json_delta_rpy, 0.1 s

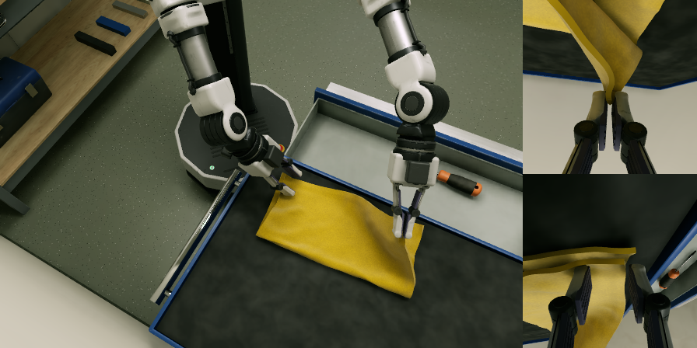R 702 20 986, 26 51 -82, -78 61 13, 34. L 899 162 1079, 70 -32 -64, 42 91 0, 4. Camera 1087 -117 1766, -47 9 -88, 28 96 -5

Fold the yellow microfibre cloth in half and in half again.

{"right": {"position": {"x": -0.1, "y": -0.2, "z": 6.1}}, "left": {"grip": 0.00}}
